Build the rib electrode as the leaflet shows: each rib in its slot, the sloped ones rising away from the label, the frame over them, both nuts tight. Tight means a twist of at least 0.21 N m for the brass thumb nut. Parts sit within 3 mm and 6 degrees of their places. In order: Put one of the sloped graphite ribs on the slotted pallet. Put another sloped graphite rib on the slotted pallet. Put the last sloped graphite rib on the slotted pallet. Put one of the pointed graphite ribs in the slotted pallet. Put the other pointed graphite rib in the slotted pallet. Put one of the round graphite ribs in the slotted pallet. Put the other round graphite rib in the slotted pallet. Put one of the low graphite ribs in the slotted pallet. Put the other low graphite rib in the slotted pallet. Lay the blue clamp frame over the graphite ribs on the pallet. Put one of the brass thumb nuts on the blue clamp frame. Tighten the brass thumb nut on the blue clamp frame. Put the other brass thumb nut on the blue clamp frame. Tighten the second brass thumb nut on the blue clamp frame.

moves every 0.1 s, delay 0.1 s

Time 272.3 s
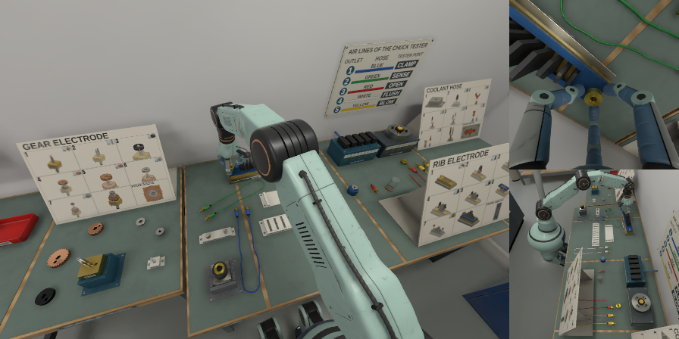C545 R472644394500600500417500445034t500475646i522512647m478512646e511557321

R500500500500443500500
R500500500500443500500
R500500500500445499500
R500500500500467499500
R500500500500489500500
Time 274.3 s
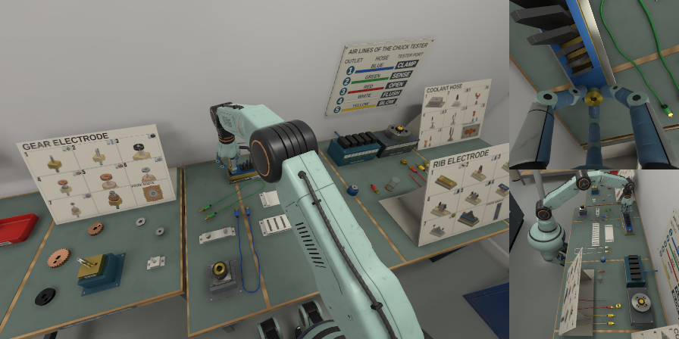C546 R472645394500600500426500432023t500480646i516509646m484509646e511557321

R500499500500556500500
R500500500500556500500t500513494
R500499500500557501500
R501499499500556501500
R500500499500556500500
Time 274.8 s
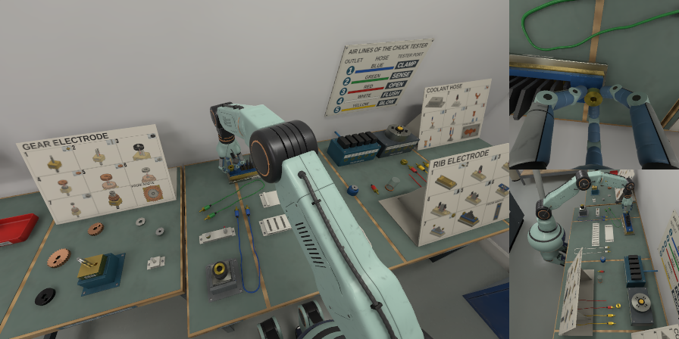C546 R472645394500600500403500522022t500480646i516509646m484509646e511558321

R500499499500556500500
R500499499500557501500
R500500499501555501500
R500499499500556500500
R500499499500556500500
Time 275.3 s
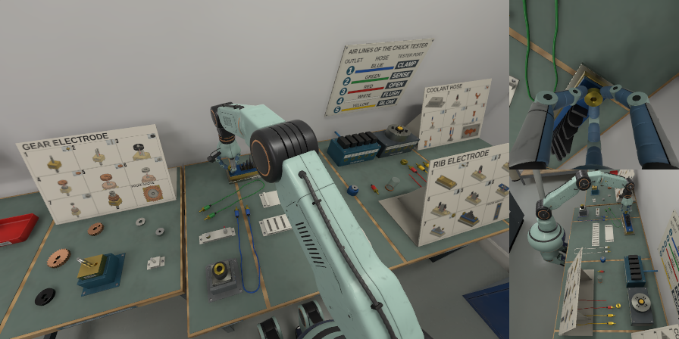C546 R472645394500600500473500596022t500480645i516510646m484509646e511557321

R500500499500557501500
R499500499500555501500
R499499499500556500500
R499499499500557500500
R499500499501556501500
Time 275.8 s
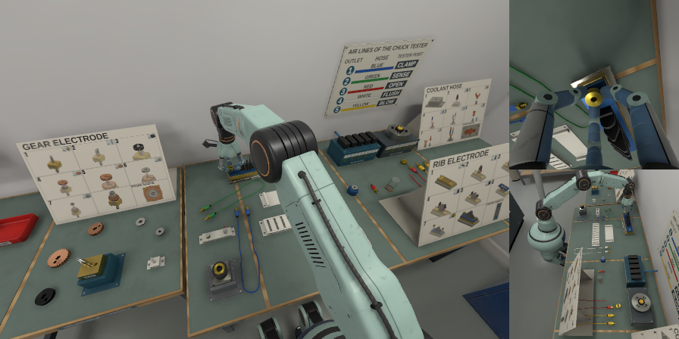C546 R472645394500600500571500570022t500480645i516510646m484510646e510558321

R499500499501555501500
R499499499500556501500
R499500499500556500500
R499500500500556500500
R499499500500553501500
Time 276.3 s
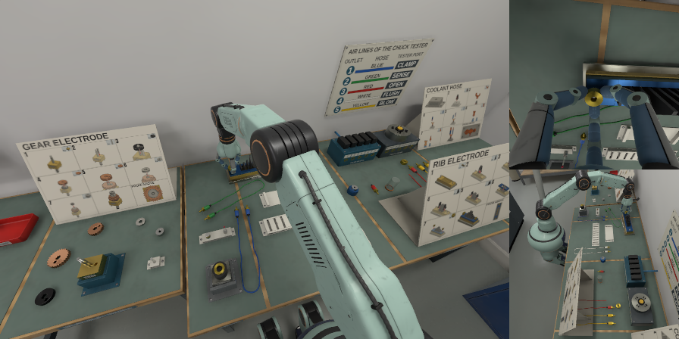C546 R472645394500600500596500472022t500480645i516510646m484510646e511557321

R499500500500533501500
R499500500500512500500
hold
hold
R499499500501501500500t500509496i486492492m512492493
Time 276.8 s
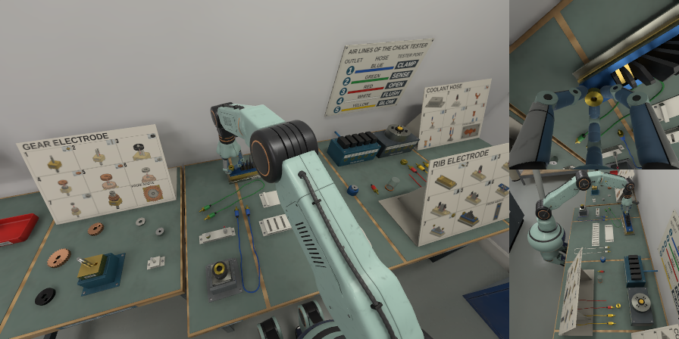C545 R472645394500600499570500429022t500480645i516510646m484510646e511558321

R499499500501498500500t500503499i495497498m504497498
R499500500500477500500t500499500i501500500m499500500
R499500500499454500500t500497500i503501500m497502500
R500500500500444499500t500497500i503501500
R500500500500441499500
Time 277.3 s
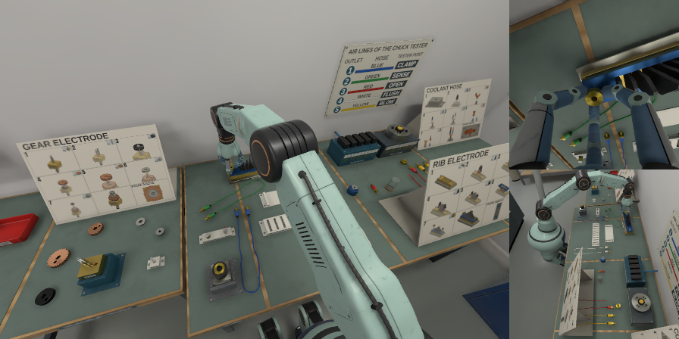C545 R472645394500600500590500456027t500479646i518512647m482510646e511558321

R500500500500442500500t500499500
R500500500500443500500i502501500m498501500
R500500500500442499500t500499500
R500500500499442499500m498501501
R500500500499443499500t500498501
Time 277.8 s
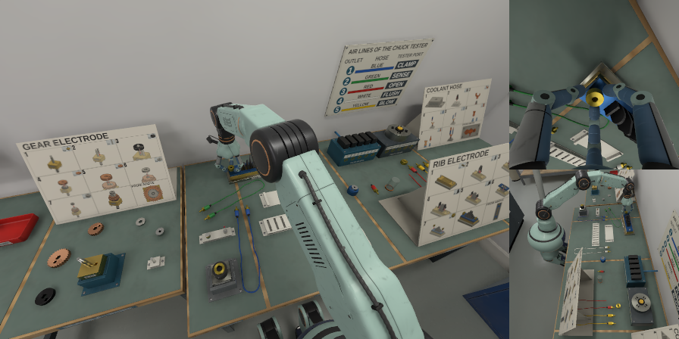C545 R472645394500600500573500569032t500476646i521513647m480512646e510557321

R500500500500442500500m499500500
R500500500500442500500m499500500
R501500500500441499500
R500500500500443499500
R500500500499443499500
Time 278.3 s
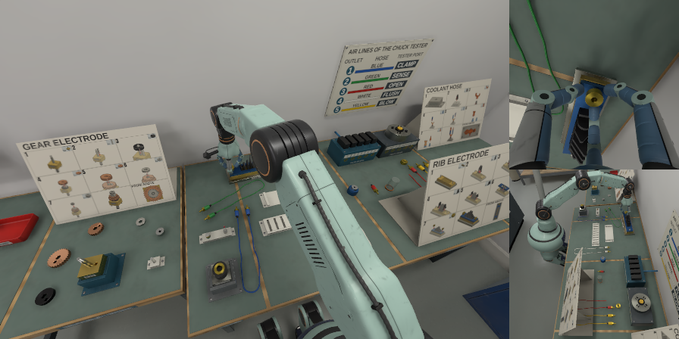C545 R472645394500600500482500598035t500475647i521513647m478513647e511557321

R500500500499442499500
R500500500500443500500
R500500500500443500500
R500500500500443499500
R500500500500443499500
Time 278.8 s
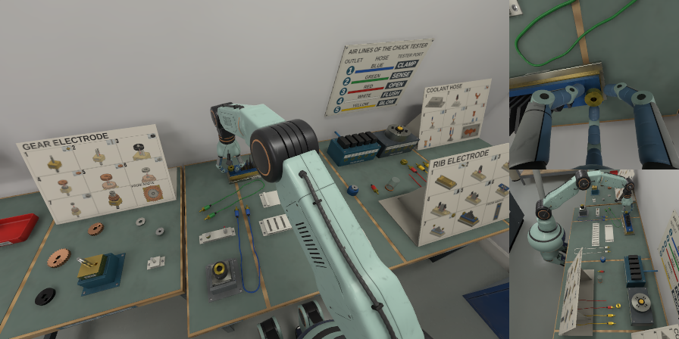C545 R472645394500600500404500529035t500475647i521513647m478513647e511557321

R500500500500443499500
R500500500500442499500
R500500500499442499500
R500500500499442499500
R500500500500442500500
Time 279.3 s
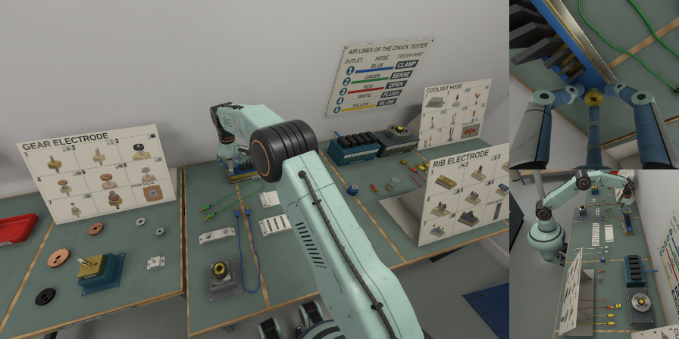C545 R472645394500600500431500428035t500475647i522513647m478513647e510557321

R500500500500442500500
R500500500500447500500
R500500500500467500500
R500500500500489500500
hold
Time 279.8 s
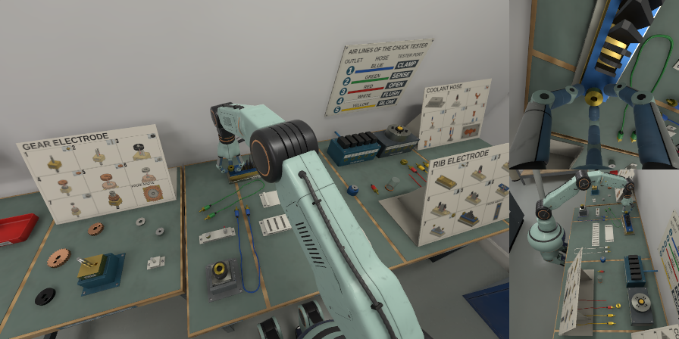C545 R472645394500600500517500402035t500475647i521513647m478513647e511557321

R500500500500500500500
Rt500505500i496497500m504497500
hold
R500500500500501500500t500505500i496497500m504497500
R500500500500503500500t500505500i496497500m505498500
R500500500500505500500t500505498i494497497m506497497
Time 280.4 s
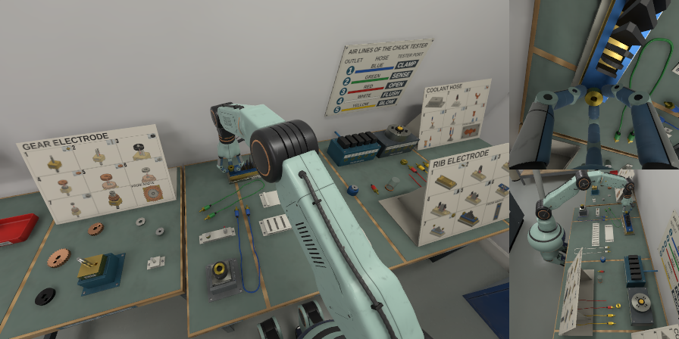C545 R472645394500600500519500402027t500479647i518511647m482510647e511557321

R500500500500508500500t500509495i489494494m510494494
R500501500500514500500t500511494i486492492m512492492
R500500500500531500500
R500499500500547500500m512492494
R500499500500554500500t500511495i485493492m513492493
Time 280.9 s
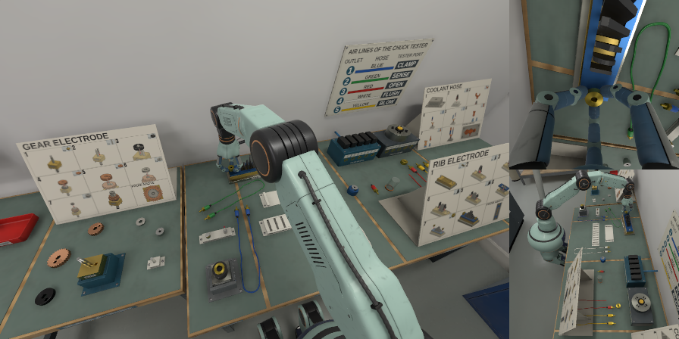C545 R472645394500600500481500402023t500480646i517509646m484510645e511558321

R500499499501556501500t500513494i483492491m515491492
R500499499501556501500t500514494i482491490m516490491
R500499500500556501500
R499499500500556500500
R499499500500556500500
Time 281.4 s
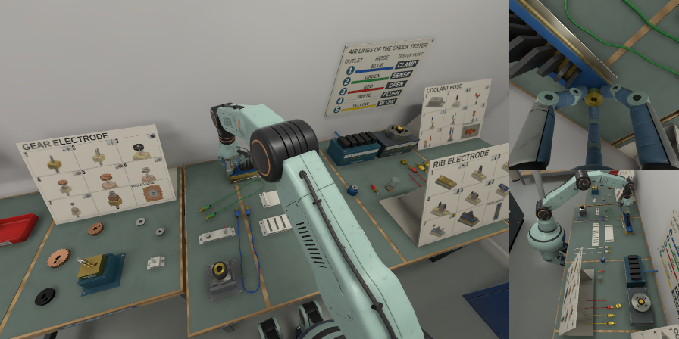C546 R472645394500600500409500459022t500481646i517509646m483509646e511557321

R500499500500556501500
R500499500500557501500
R500499499500556501500
R500500499500556501500
R500500500500557501500
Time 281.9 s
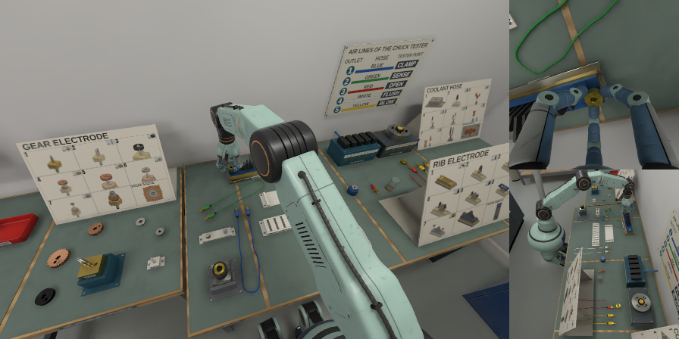C546 R472645394500600500420500560022t500481646i516509646m483510646e511557321

R499499500500557500500
R499499500500557500500
R500500499501557501500
R500499499501556501500
R500499500500555500500
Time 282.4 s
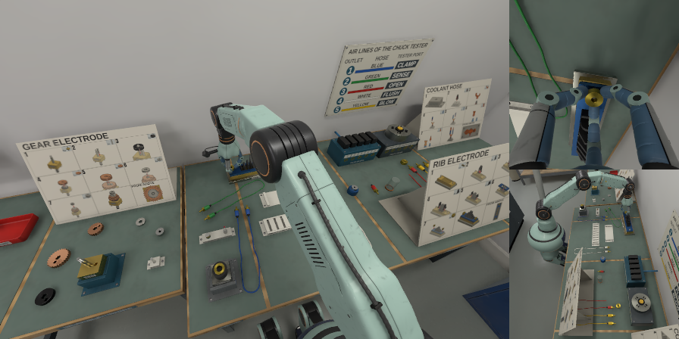C546 R472645394500600500526500597022t500481646i516510646m483510646e511557321

R500500500500555500500m516488490
R500500500501557501500
R500499499501557501500
R500499499500556500500
R500500500500557500500
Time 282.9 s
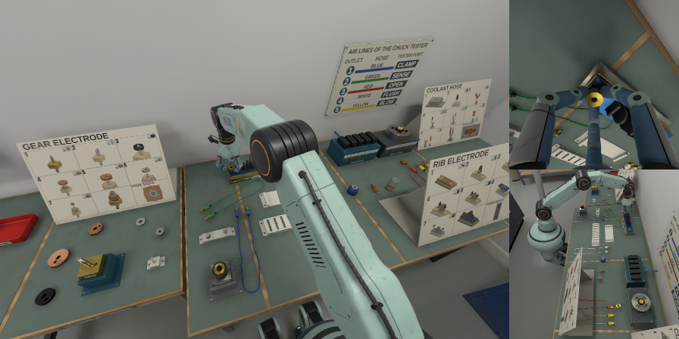C546 R472645394500600500594500535022t500481646i517510646m483510646e511557321

R500500499500556501500
R500499499500556501500
R499499499500552500500
R499500499500533500500
R500499499500512500500
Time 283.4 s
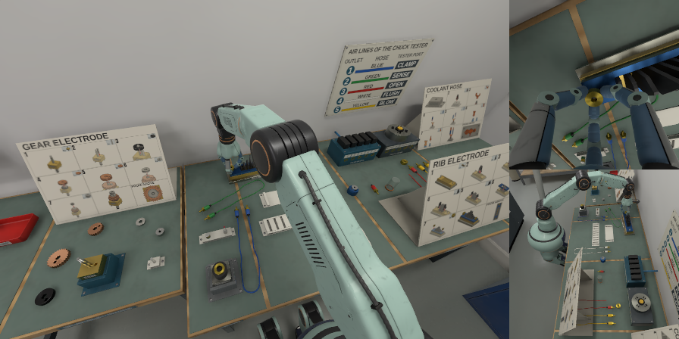C546 R472645394500600500577500437022t500481646i517510646m484509645e511557321

hold
hold
R499499499500501500500t500510495i486493493m512492494
R499500500500498500500t500504498i495498498m504497498
R499500500500476500500t500499500i501500500m499500500
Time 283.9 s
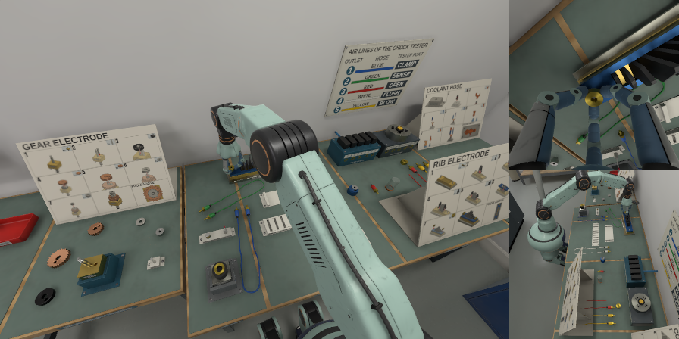C546 R472645394500600500569500428023t500481646i517509646m484509645e511557321

R500499499500454499500t500497500i503501500m497501500
R500500499500445499500t500496500i503501500m497502500
R500500500500441499500
R500500501499442500500m499501500
R500500501499442500500t500499500i501500500
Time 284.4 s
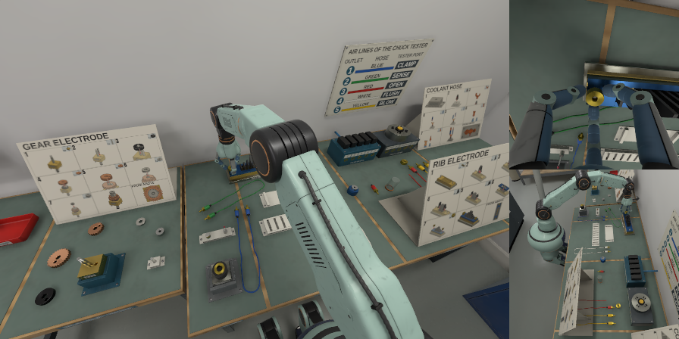C545 R472645394500600500600500498030t500477646i520512646m480511646e510557321

R500501500500443499500t500499500m499501500
R500500500500442499500i501501500
R500499500500442500500t500499500i501501500
R501500500500442500500
R501500500500441499500m499501500
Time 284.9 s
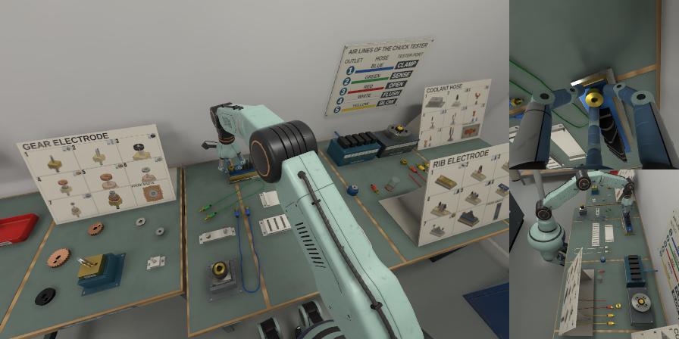C545 R472645394500600500536500593033t500475646i521513646m479512646e511557321

R500500500499443499500
R499500500499443499500
R500500500500442500500
R500500500500441500500
R500500500500442499500
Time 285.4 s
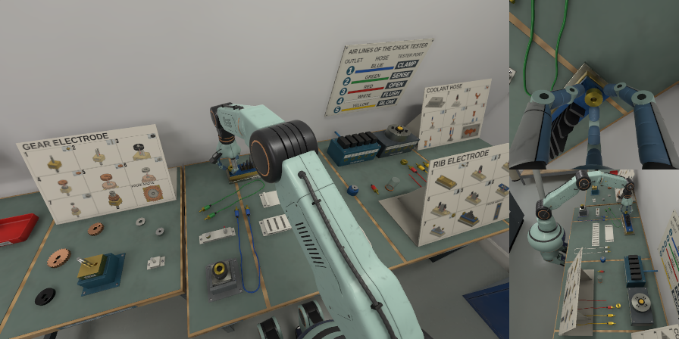C546 R472645394500600500442500582035t500475646i522513646m478513646e511557321

R500500500500443499500
R500500500499443499500
R500500500499443499500
R500501500500443500500
R500500500500442500500
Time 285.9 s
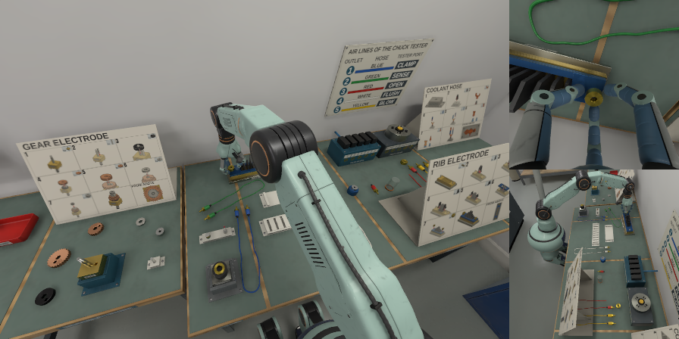C546 R472645394500600500403500475035t500475646i522513646m478513646e511558321

R500500500500441499500
R500500500500442499500
R500500500500442500500
R500500500500443500500
R500500500500446499500
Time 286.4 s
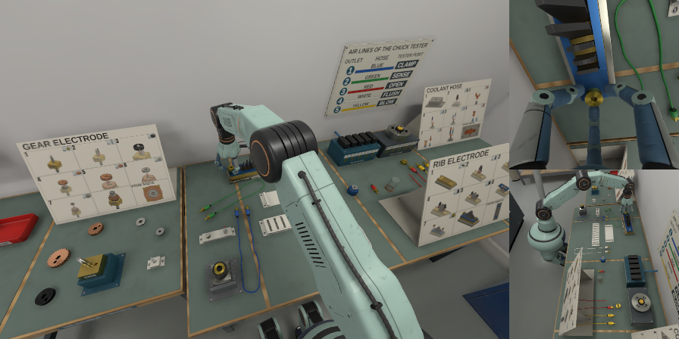C545 R472645394500600500468500405035t500475646i522513646m478513646e511558321

R500500500500467500500
R500500500500489500500
hold
hold
Rt500505500i496497500m504498500
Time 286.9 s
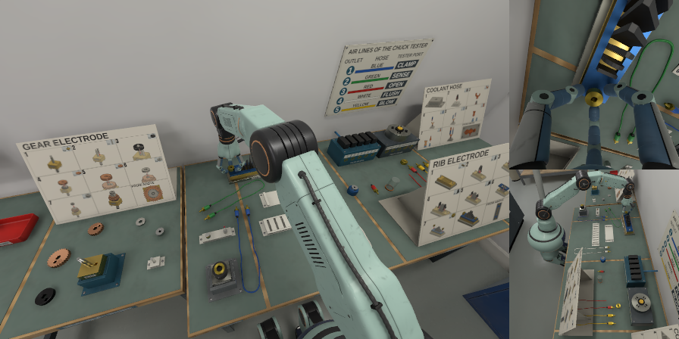C545 R472645394500600500520500402035t500475646i522513646m478513646e511558321

R500500500500501500500t500503500i497498499m502499500
R500500500500503500500t500511496i486492493m513492494
R500500500500505500500t500504500i496498500m503498500
R500500500500508500500t500498501i502501502m499501502
R500499500500513500500t500509497i489494495m510494496
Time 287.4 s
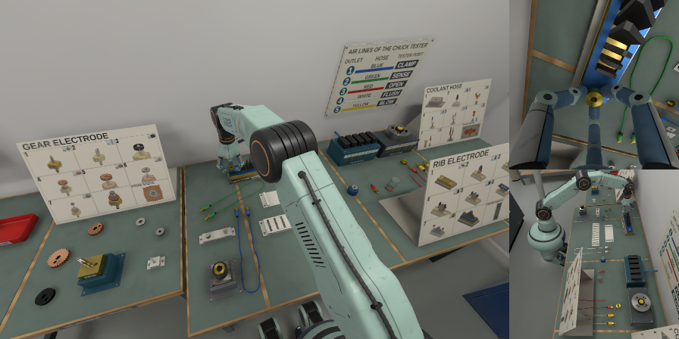C545 R472645394500600500512500401026t500479646i518510646m482511646e511558321

R500500500500526500500t500520489i475486483m524485484
R500500500500538501500t500527483i467482474m532481475
R500500500500542501500t500526484m530482476
R500499500500543500500i469483476m529482477
R500499500500544500500
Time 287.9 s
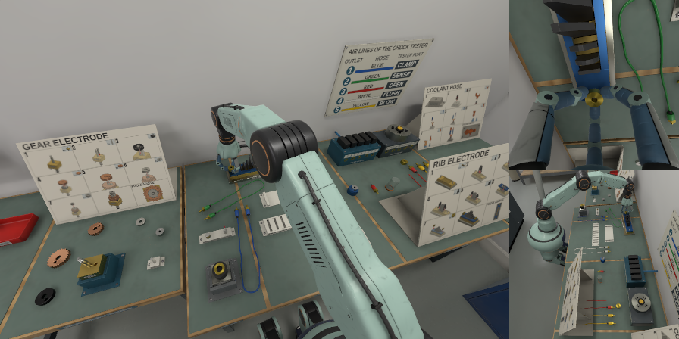C546 R472645394500600500448500415021t500482645i516510645m485511645e511558321

R500499500500544500500i470482476
R500499500500543500500
R500499500501544500500
R500499500501545501500
R500499500500544501500
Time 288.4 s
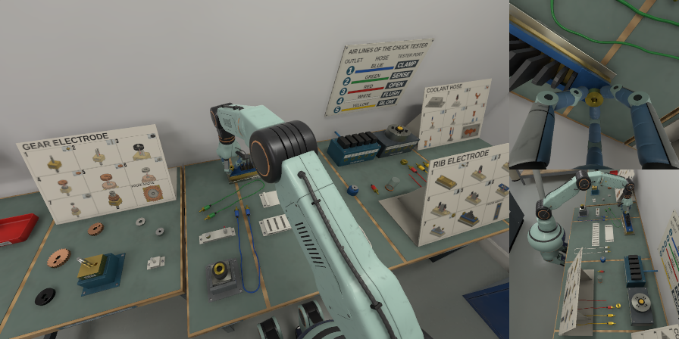C546 R472645394501600500404501473021t500482645i516509645m485510645e510558321

R500499500500544501500
R500499500500542500500
R500499500500533500500
R500499500500524500500
R500499500500520501500
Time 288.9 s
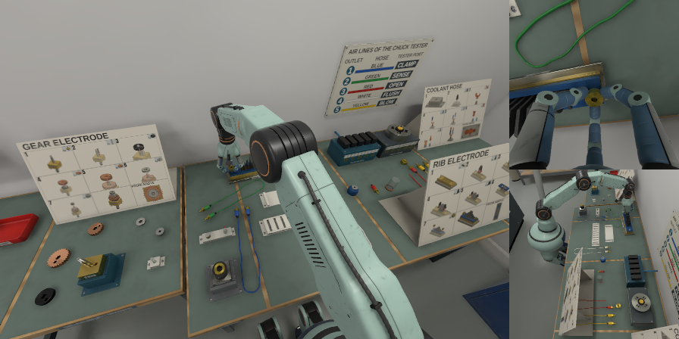C546 R472645394500600500411501545021t500482645i516509645m485511645e511558321

R500499500500520501500i469482476m528481478
R500499500500520500500
R500499500500520500500
R500499500501519500500
R500499500501519500500
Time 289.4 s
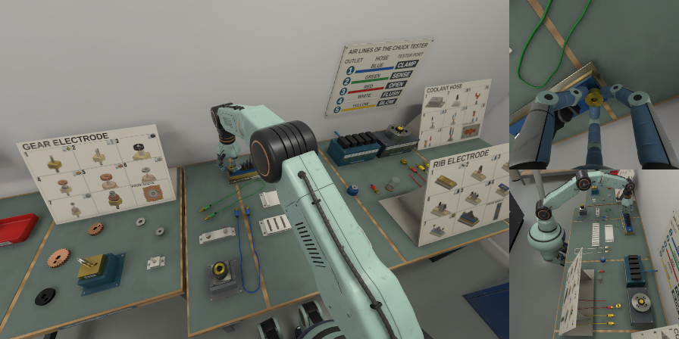C546 R472646394500600500436500577021t500482645i516509645m484510645e511558321

R500499500500519500500
R500499500500520500500t500522487i471484479m526483481
R500499500500520500500t500517491i477488485m519487488
R500499500500519501500
R500499500500519501500
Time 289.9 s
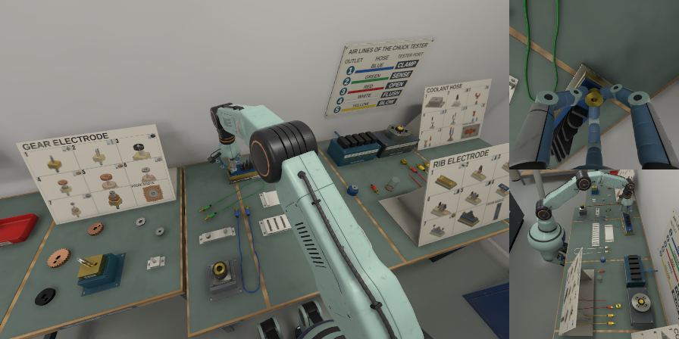C546 R472645394500600500469500595022t500481645i516510645m484510645e511558321

R500499500500519500500
R500499500500520500500
R500499500501520500500
R500499500501519500500
R500499500500519500500
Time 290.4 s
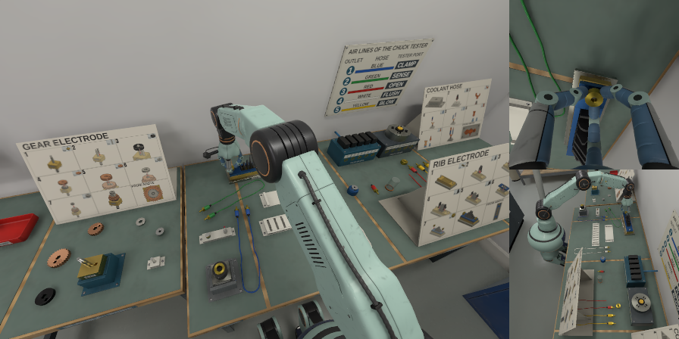C545 R472645394500600500505500600022t500481645i516510645m484510645e511558321

R500499500500520500500
R500499500500520500500
R500499500500519501500
R500499500500519501500t500519490i476486483m522487486
R500499500500514500500t500521488i473485480m525485483
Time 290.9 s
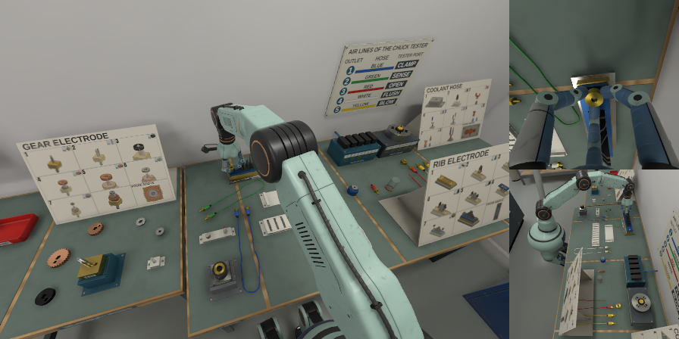C546 R472645394500600500538500593022t500481645i516509645m484510645e511558321

R500499500500509500500t500524486i469484477m527483480
R500499500501507500500t500525485i468484475m528481479
R500499500501507500500
R500499500500506500500i467485475m527480479
R500499500500506500500
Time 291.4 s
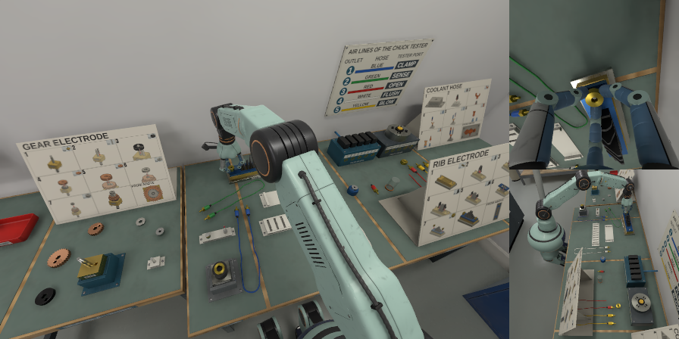C545 R472646394500600500553500585021t500482645i517507645m486512645e511557321

R500499500500507500500
R500499500500507500500i466487475m526479479
R500499500500507500500
R500499500500507500500
R500499500500507500500i465487475m525478480
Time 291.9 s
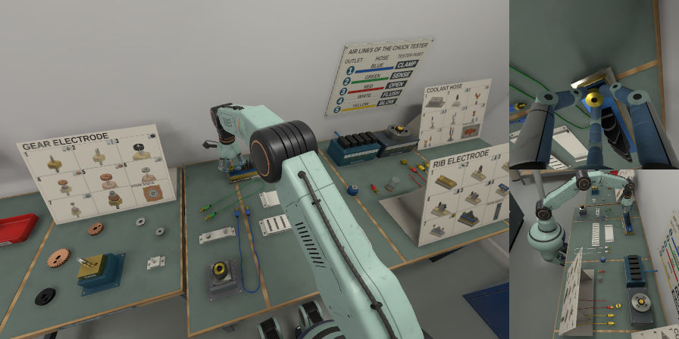C546 R472646394500600500563500578021t500482645i517507645m486512645e511558321

R500499500500507500500
R500500500500498500500
Ri465488474m525477479
R500500500500499500500
hold
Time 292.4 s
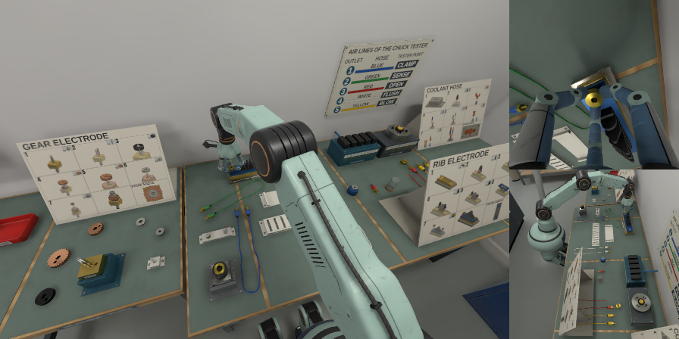C545 R472646394500600500565500576021t500482645i517508644m485511645e510558321

hold
R500500500500507500500
R500500500500513500500
R500500500500509500500i465488475m525477479
hold
hold
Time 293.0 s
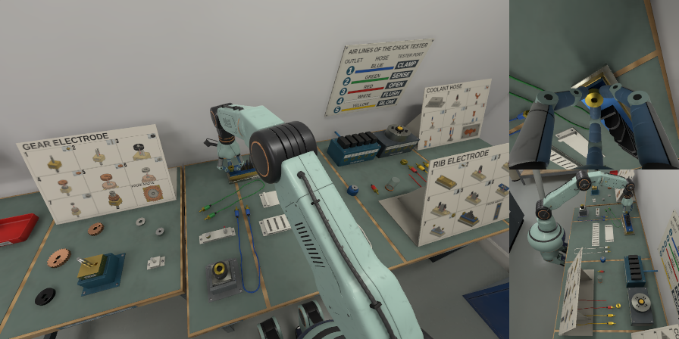C545 R472646394501600499573500569021t500482645i517508644m485511645e510558321

R500500499500507500500
R500500499500511500500
R500500500500508500500i464489474m524476479
hold
hold
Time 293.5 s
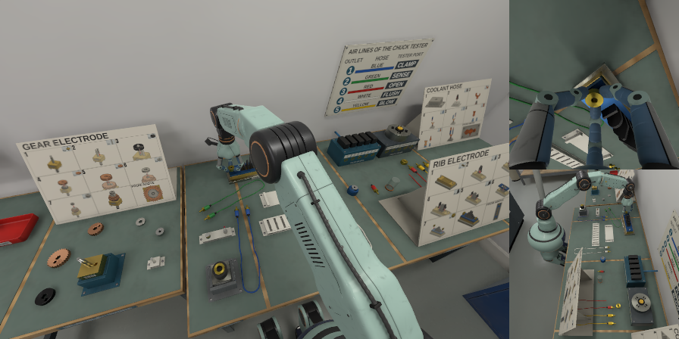C545 R472646394501600499579500561021t500482645i517508644m485511645e510558321

R501500499501505500500
R501500499501507500500
R500500500500505500500
Ri464490474m524475479
hold
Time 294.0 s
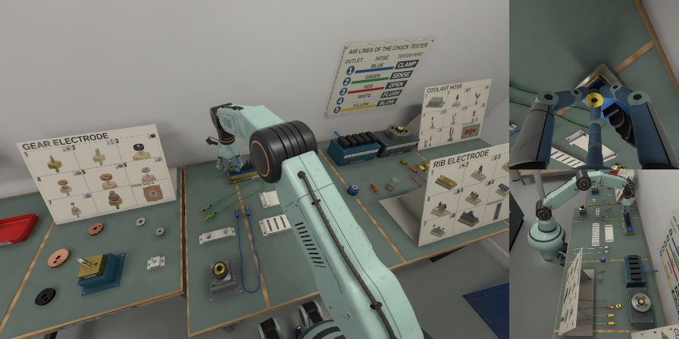C546 R472646394501600500583500556021t500482645i517508644m485511645e510558321

hold
R501499499t500513494i481492490m514488492
R501498500t500499500i499500500m501500500
Rt500498500i501501500m498501500
Rt500498500i501502500
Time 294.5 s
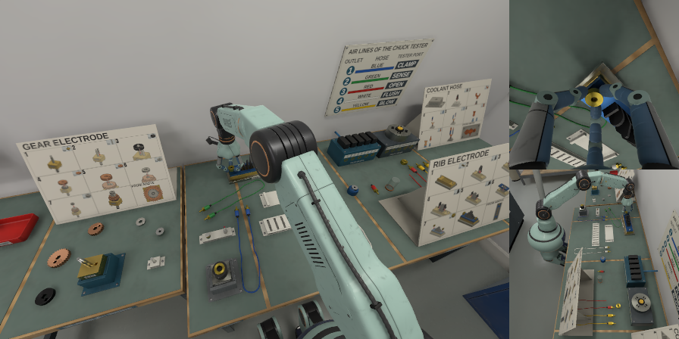C546 R472645394501600500583500556024t500480645i519507645m485513646e510558321

hold
Rm499500500
R500498500t500496500i503503500m495502501
R500490500t500493501i504504501m494502501
R500480500i505504501m494502501
R503468499500499500500m496501501
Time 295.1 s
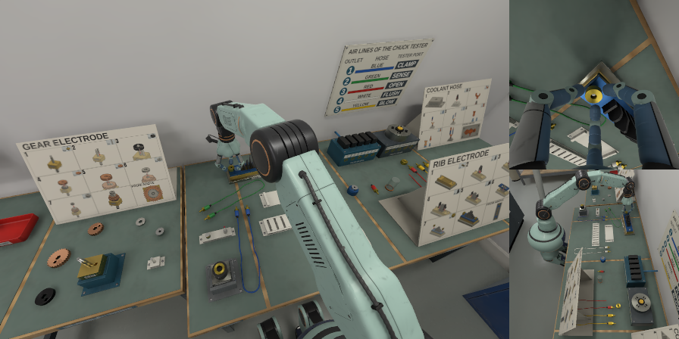C546 R472642394501600500583500555036t500474646i522512646m479514646e511557321

R509462498501495501500m497500500
R522464498505482502500i501501500m498500500
R535472496511468503500
R545484494515462499500
R551491494517460494500i500501500
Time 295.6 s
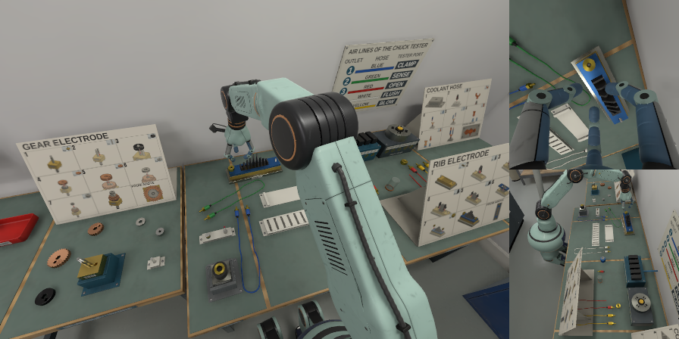C545 R487625393495599515554490584041t500471646i525514646m475515646e522535309

R551495494518461488500
R552495493520462482500
R551496493519465477500
R551496493517467472500
R550496494508468468500
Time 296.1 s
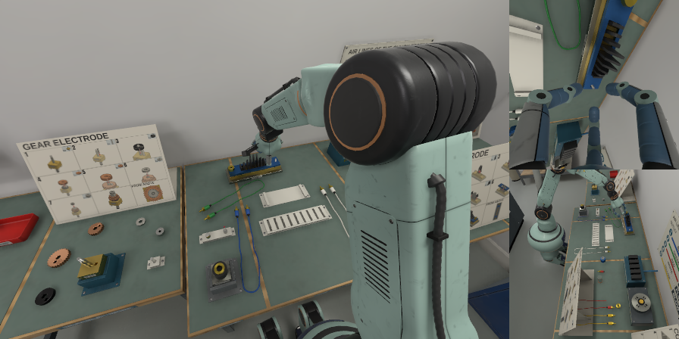C545 R513623391505589545487456589042t500471646i525515646m475515646e532521295

R549496495499470466500
R551497497494470465500
R551496497490469466500
R552495496487467469500
R551495496486466473500
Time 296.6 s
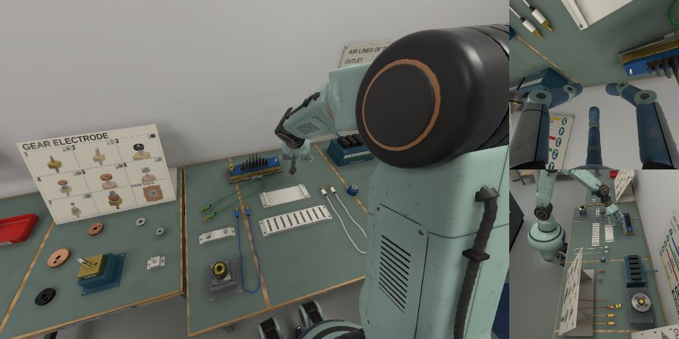C545 R544620388528582549416496554042t500471646i525515646m475515646e538516289

R548496497487467479500
R545496497489469484500
R539497497490471488500
R534497497491474492500
R530497498492477495500
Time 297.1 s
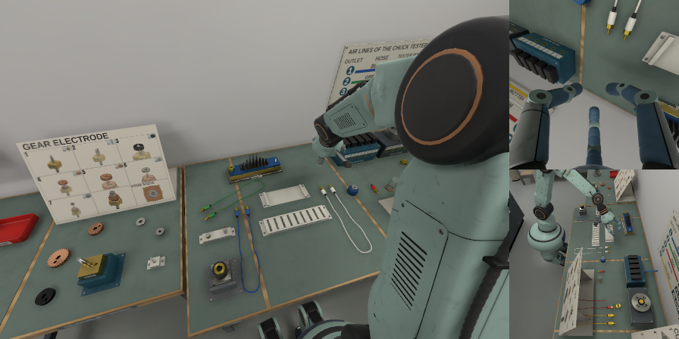C545 R566618386522585548403526497042t500471646i525515646m475515646e545514286

R528497498493479496500
R525498498496481497500
R520498498498483499500
R511499498499490500500
hold
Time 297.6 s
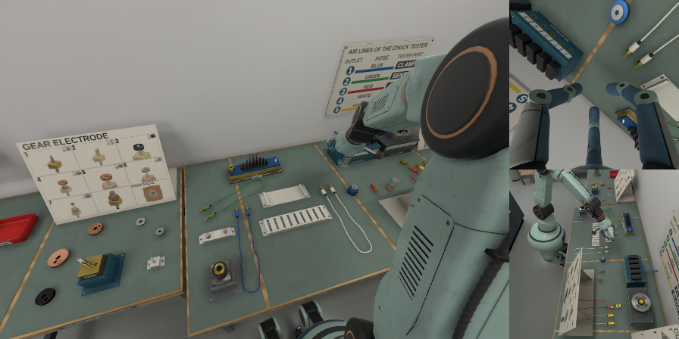C545 R577617385510588547410528466042t500471646i525515646m475515646e550514286

hold
hold
hold
B500498500
B500496500
B499492500
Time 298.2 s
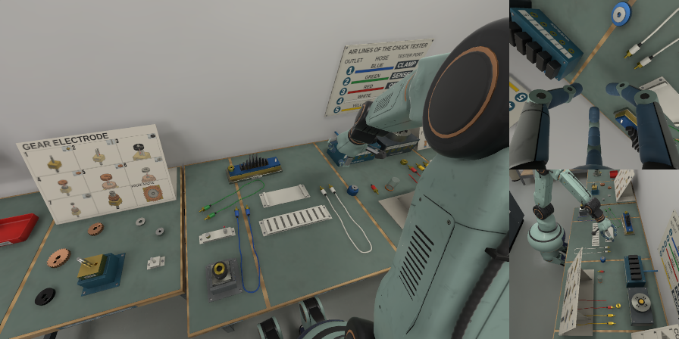C545 R578617385510588547410528466042t500471646i525515646m475515646e551514287

B499489500
B499485500
R501500501 B498482500
B498479500
B498477500
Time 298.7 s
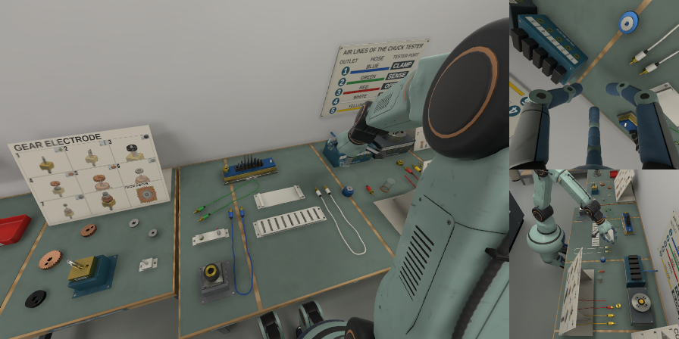C546 R578617385510588547410528466042t500471646i525515646m475515646e552514287

B498474500
B497472500
B497469500
B497467500
B497466500
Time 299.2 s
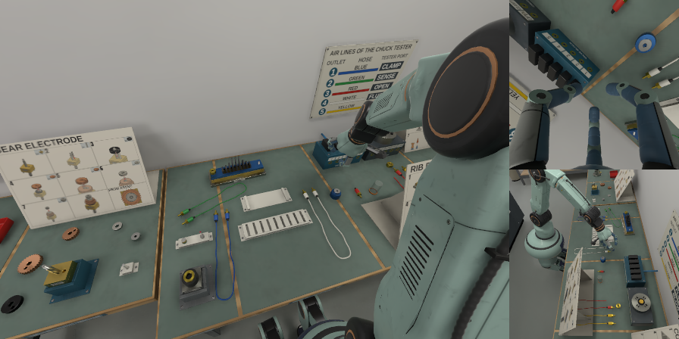C545 R578617385510588547410528466042t500471646i525515646m475515646e552514287

B496464500
B496463500
B497462500
B497462499
B496462499
